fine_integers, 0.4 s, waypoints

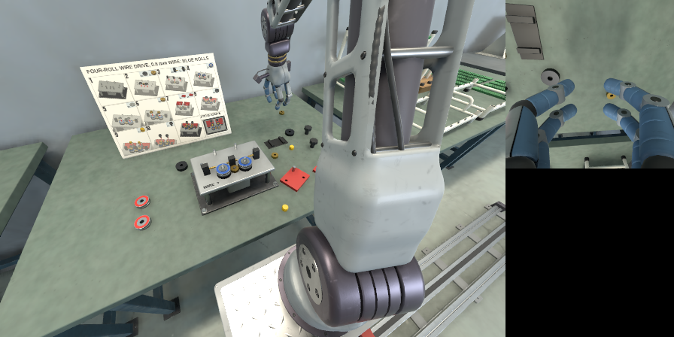R 877 -201 121, 12 -19 -97, 99 10 10, 36, tips 18 -26 147, 18 26 146, -18 26 146, -18 -26 147. Base. Head -24 48. Camera 316 158 443, 61 -27 -74, -41 -91 0
87747,-20137,12077,19715,21590,-888,3580,1830,-2614,14693,1842,2566,14599,-1842,2568,14612,-1842,-2588,14693,0,0,0,-4205,8363

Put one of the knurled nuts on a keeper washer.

96241,-29877,6948,14382,24915,-1968,3578,1830,-2622,14718,1842,2610,14589,-1842,2609,14602,-1842,-2581,14702,2,-10,3,-4229,8363
